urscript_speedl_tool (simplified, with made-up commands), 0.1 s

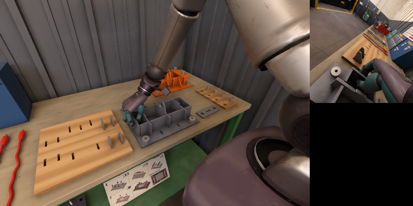R -83 407 445, -4 100 -4, -84 -5 -54, 1, tips 15 38 124, 24 54 126, 6 53 125, -10 42 56, -22 41 51. Base. Camera 434, 0 56 83, 100 -1 0

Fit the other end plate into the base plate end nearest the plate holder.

speedl(in_tool([0.000, 0.000, 0.000, 0.00, 0.00, 0.00]), a=5)
rq_move(255)
set_thumb([0.000, -0.070, 0.020])
set_index([0.010, 0.030, 0.010])
set_middle([0.000, 0.030, 0.020])
set_ring([0.000, 0.000, 0.000])
set_little([0.000, 0.000, 0.000])
set_base([0.000, 0.000, 0.00])
